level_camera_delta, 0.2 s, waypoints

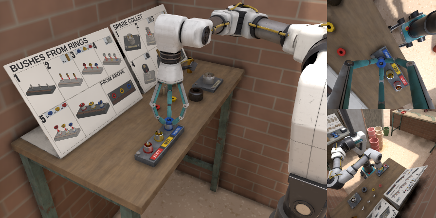R 20 516 741, 0 100 0, -4 0 -100, 26, tips 0 -20 199, 16 9 200, -16 9 200. Base. Camera 573, 0 54 84, 100 0 0

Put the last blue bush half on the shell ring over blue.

R500502500500500500485t500504499i495497498m506496498 B500500500
